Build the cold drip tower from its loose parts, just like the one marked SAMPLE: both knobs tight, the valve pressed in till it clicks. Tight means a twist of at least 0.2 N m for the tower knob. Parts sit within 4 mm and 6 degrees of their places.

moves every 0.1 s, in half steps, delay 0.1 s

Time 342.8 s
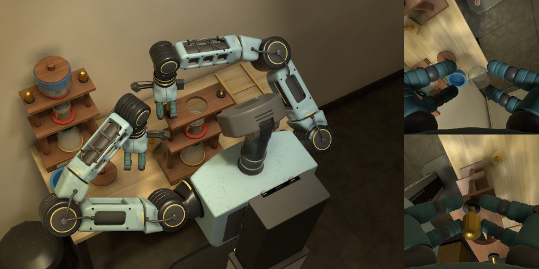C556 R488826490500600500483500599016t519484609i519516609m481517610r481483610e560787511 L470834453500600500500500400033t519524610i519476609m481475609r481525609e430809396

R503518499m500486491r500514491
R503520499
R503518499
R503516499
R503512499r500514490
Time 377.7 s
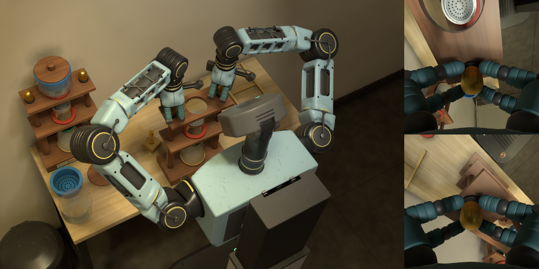C556 R530832511500600500479500402015t519484609i519515609m481516609r481485609e599800533 L492832491500600500535500406015t519515609i519485609m481484609r481516609e449780427

R501498498500336500500e498498499 L502498497500336500500e502500501
R502498497500336500500e498498499 L502498497500336500500e502498501
R501500498502336501500e500498500 L502498497500336500500e503496499
R501500498502336501500 L501500498500336500500
R501500498502346501500e490518508 L501500498500344500500
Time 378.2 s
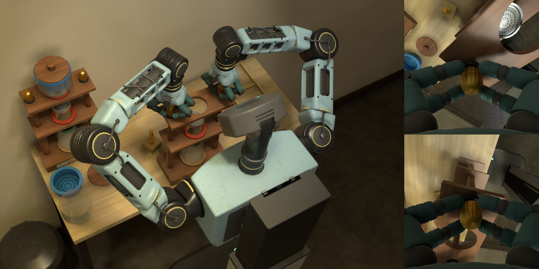C556 R530832511500600500578499437015t519484609i519515609m481516609r481485609e599800533 L492832491500600500599500488015t519515609i519485609m481484609r481516609e450779427

R501500498500386500500 L501500498499386502500
R501498498500434500500 L501498498500434500500
R501498498
L501498498500490500500
hold
